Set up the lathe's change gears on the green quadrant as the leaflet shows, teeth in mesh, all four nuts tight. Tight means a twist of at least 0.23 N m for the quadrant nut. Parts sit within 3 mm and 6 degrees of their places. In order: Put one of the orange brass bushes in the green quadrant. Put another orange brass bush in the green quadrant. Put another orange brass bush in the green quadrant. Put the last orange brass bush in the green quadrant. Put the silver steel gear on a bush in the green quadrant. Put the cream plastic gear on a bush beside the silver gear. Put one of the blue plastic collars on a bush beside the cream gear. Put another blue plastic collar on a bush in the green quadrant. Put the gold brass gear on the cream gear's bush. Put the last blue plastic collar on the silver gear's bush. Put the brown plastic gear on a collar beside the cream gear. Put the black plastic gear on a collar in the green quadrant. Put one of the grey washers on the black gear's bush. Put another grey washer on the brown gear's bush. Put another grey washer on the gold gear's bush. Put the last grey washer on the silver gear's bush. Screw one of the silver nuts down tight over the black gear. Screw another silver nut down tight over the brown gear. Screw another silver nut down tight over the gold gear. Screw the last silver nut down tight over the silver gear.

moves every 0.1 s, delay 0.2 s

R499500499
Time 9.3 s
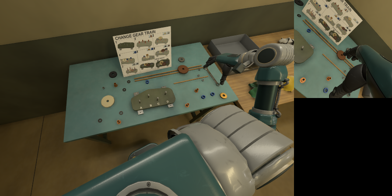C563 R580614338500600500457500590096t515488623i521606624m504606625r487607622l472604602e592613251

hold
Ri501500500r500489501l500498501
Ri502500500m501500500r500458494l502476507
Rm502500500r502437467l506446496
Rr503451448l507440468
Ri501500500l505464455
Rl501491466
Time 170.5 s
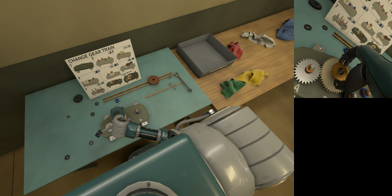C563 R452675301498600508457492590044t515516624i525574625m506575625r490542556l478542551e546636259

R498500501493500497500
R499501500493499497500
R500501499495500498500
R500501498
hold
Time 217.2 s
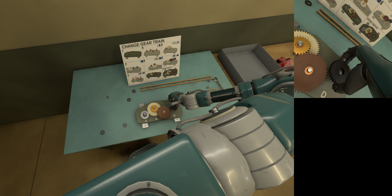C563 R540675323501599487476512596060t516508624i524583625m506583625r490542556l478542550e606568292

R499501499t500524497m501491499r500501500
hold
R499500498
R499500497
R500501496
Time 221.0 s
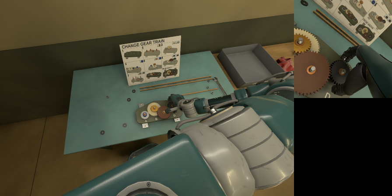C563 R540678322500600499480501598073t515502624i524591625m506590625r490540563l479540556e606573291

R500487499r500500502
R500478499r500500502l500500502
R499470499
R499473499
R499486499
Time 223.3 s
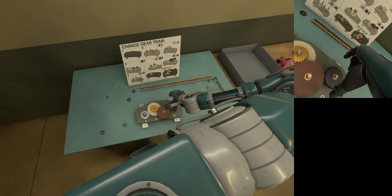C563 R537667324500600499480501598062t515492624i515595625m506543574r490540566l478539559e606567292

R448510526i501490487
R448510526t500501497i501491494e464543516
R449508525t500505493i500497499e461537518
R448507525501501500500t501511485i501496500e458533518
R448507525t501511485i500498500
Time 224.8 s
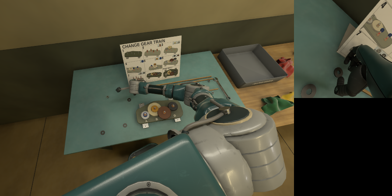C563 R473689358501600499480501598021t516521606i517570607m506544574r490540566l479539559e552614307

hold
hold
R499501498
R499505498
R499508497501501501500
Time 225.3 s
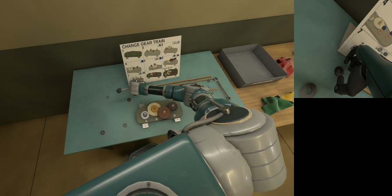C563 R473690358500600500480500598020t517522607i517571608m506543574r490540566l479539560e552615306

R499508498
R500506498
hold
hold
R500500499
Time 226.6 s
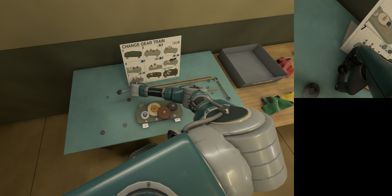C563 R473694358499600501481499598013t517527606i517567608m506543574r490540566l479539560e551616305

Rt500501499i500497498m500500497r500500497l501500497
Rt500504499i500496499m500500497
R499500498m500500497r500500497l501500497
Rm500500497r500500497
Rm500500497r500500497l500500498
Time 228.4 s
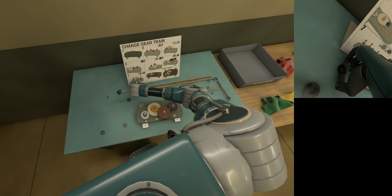C563 R473693358500600500481499598012t517528606i518565608m506544565r490541557l478542552e551616305

R528474484501499500500
R540479477502499500500
R547484474503500500500e550481489
R548487474503500500500e549478488
R549490474503500500500e548475485
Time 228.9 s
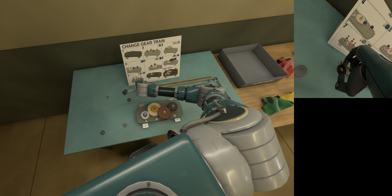C563 R486681351499600503480497598011t518528607i518564608m506544565r490542557l478542552e566611303

R550492474503500500500e546471484
R550492473503500500500
R549492473503500500500
R548491473503500501500
R549491473503499501500
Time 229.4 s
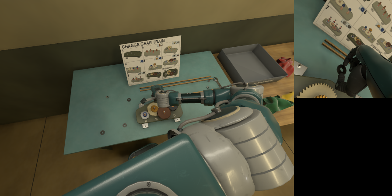C563 R512676338499600509481491598011t518528607i518564608m506544565r490542557l478542552e590598296

R548491473
R545493473502500500500
R536499478
R526505484
R514505491
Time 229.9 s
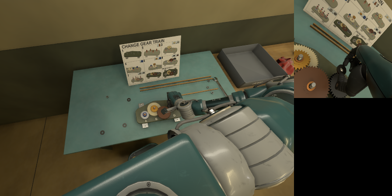C563 R536672325498599514480486597011t518528607i518564608m506544565r490542557l478542552e605576289

hold
hold
R499500500
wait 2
R499502499501500500500
R499506499503500501500
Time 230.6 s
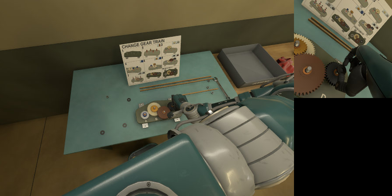C563 R541673322498599513480486597011t518528607i518564608m506544565r490542557l478542552e607572288

R500508499
R500506499
R500503499
R499501499
hold
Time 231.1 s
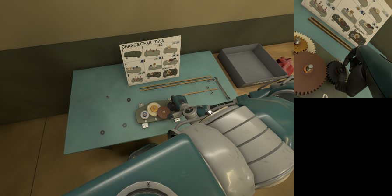C563 R541676322497599516480484597011t518528607i518564608m506544565r490542557l478542552e607574288

R499500500
R499501501
R499501501
R499501502
hold
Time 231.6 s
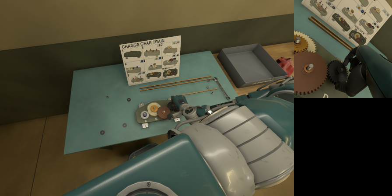C563 R541677322497599516480484597011t518528607i518564608m506544565r490542557l478542552e607575288

R499500503499501499500
R498500503495501499500
R498501503492500498500
R499501502491500498500t499503498i501496498
R499500501493500499500
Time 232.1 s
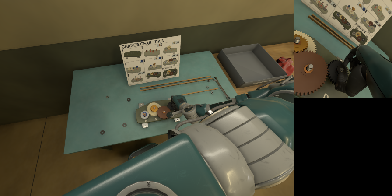C563 R541677323498599511481489598012t518527607i518563608m506544565r490542557l478542552e606575288

R499500500496500499500
hold
R499500500
hold
hold
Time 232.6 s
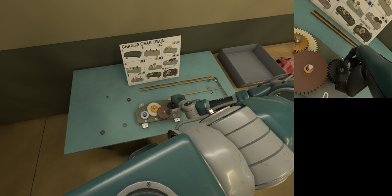C563 R541678323500600503481497598011t518527607i518564608m506544565r490542557l478542552e606573289

R499503500501500500500
R499505501
hold
R500502501
hold
hold
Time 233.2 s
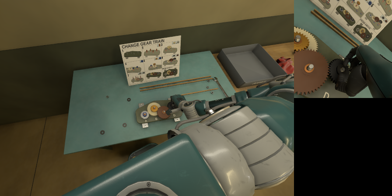C563 R541679323499600503481497598011t518527607i518564608m506544565r490542557l478542552e606574289

R499500500
hold
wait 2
R499500499
hold
hold
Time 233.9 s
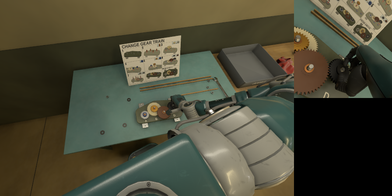C563 R541679323500600503481497598011t518528607i518564608m506544565r490542557l478542552e606574289

hold
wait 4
Ri500497498
R500501500t500501499i500499499
R500502501t500499500i500501500
Rt500498500
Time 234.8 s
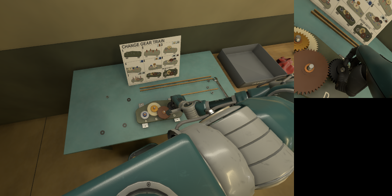C563 R541679322500600503481497598011t518528607i518564608m506544565r490542557l478542552e606574289

Rt500497500i500502500
Ri500503500
Rt499495500i499506500m500500501r500500501l500500501
Rt499495500m500499505r500498503
Rt499498500m500500506r501497504l501497503
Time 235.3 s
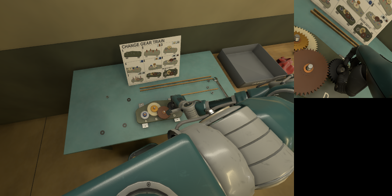C563 R542679323500600503481497598016t518525607i518567608m506544565r490542558l478542552e606575289

Rm500500506r501498504l500499503
Rt500502500m500500504r500500502
Rm500500503r500500502l500500502
R499498499r500500502
R498491498r500500502l500500502
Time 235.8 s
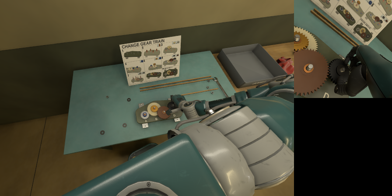C563 R542679323500600503481497598020t517522607i517571608m506544573r490540562l478540556e606575289

R496484497r500500502l500500502
R484483493
R469486488r500501501l501499502
R456491483
R452495481
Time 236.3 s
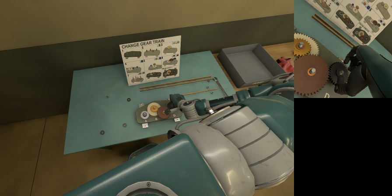C563 R537673321500600503481497598020t517523607i517571608m506544574r490540565l478540559e606573289

R450498481
R449499481
R448500482499500500500e469547499
R449501482e464545499
R450504481e461543496
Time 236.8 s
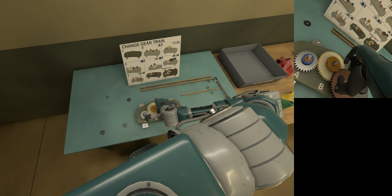C563 R512671312500600503481497598020t517523607i517571608m506544574r490540566l479539560e598595287

R451506480499500499500e459541493
R451508480e456538492
R450510481e455534491
R451513481e455530490
R453516482499500500500e456525490
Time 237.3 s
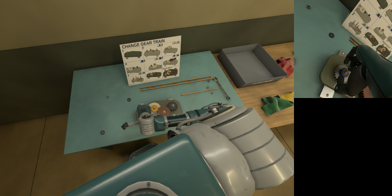C563 R487675302501600501481499598020t517523607i517571608m506544574r490540566l479539560e576618285

R456520483e459520490
R461524485
R473526489
R486525493
R495517496
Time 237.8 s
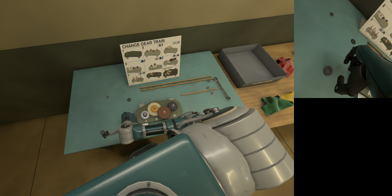C563 R465685294501600500481500598020t517523607i517571608m506544574r490540566l479539560e553630279

hold
hold
hold
hold
R498503498
R496507497500500501500
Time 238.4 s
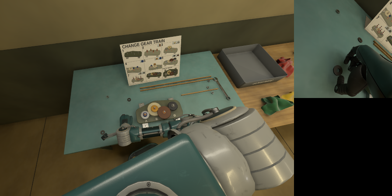C563 R462691293501600500481500598020t517523607i517571608m506544574r490540566l479539560e549632277

R495508497
R497506498
R499504499
R500503499
hold
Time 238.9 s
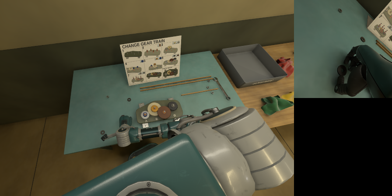C563 R461694293500600500481500598020t517523607i517571608m506544574r490540566l479539560e548632276

Ri499500500
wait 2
Rt500505500i500495501
hold
Ri500495500
Ri501495500
Ri500495500
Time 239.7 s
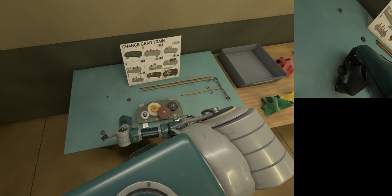C563 R461694293500600500481500598016t517525607i517569608m506544574r490540566l479539560e548632276

Rt500499499i500498499l500500499
Rt500502498i500498498m500500497r500500497l500500497
Rl501500497
R499501499t501504499i501496499m500500497r500500497
Rm500500497r500500497l501501497
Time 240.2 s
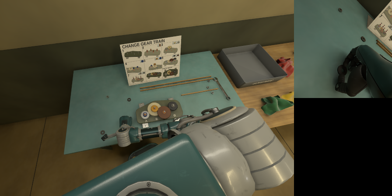C563 R461694293500600500481500598012t517527606i518564607m506544573r490540565l479539559e548632276

Rm500500497
Rm500500497r500500497l500500498
Rm500500497l500500498
hold
R500501499m500501498r499501498l500501499
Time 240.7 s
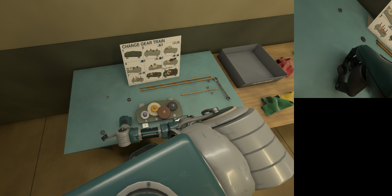C563 R461694293500600500481500598012t517528606i518565607m506544568r491540560l479540555e548633276

hold
hold
R499495499
R500489499
R502481500
R508476502
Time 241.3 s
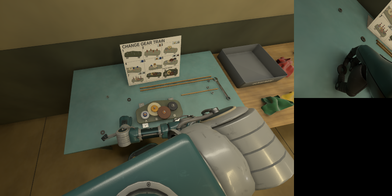C563 R461693292500600500481500598012t517528606i518565607m506545565r490541558l479541553e548632276

R521473504501500500500i500495499m500500499r500501499l500501499
R535474507502500500500e536487511
R544478510503500501500e545481512
R546483512503499501500e547477510
R548486513503500500500e548473508
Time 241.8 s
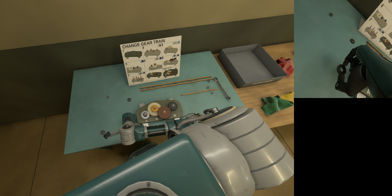C563 R470681295500600501481498598012t518528607i517564608m506545564r490542557l478541552e558629278

R548488513504500500500e548469508
R548488514504500501500e547464507
R549490514504500501500t500502499i501496498m500500501r500500501l501500501e546459507
R548491514504500500500t500501499i501497498m500499502r500500502l501499502
R547494512504500500500m500499503
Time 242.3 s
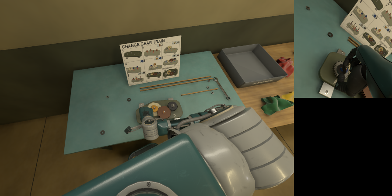C563 R494674302498600508480492598011t518528607i517564609m506545564r490542557l478541552e582615283

R547497512r500500502
R546500511502500500500l500500501
R537505508502500500500
R525509505
R512508502
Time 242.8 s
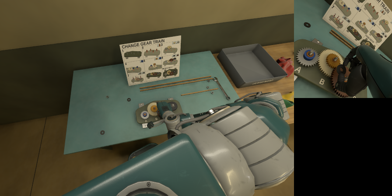C563 R519671309497599513480487597011t518528607i518564608m506544567r490542560l479541554e601592285

R503503501
hold
hold
hold
R499500499
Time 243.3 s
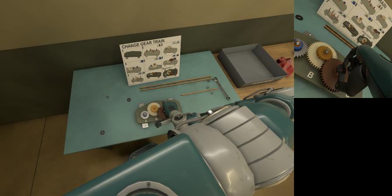C563 R526674311497599514480486597011t518528607i518564608m506544567r490542560l478541554e603587285

R499503498502500501500
R500506498
R500506497
R499503498501500500500
R499502499
hold
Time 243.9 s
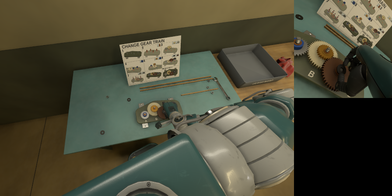C563 R526676311496599516481484597011t518528607i518564608m506544567r490542560l478541554e603588284

R499501500
hold
R499501501
hold
R499501501
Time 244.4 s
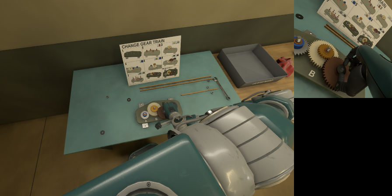C563 R526677311496599516481483597011t518528606i518564608m506544567r490542560l478541554e603589284

R499501502
R499501502496501499500
R498500502493501499500
R498500502491500498500t499502499i500497499
R499501501491500498500
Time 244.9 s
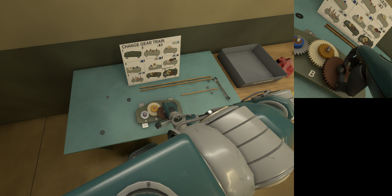C563 R526677312497599514481485597011t518528607i518564608m506544567r490542560l478541554e602589285

R499501500494500499500t500503498i500496499m500500499r500500499l500500499
R499501499r500500498
Rm500501498l500500498
Rt500503498r500501498
hold
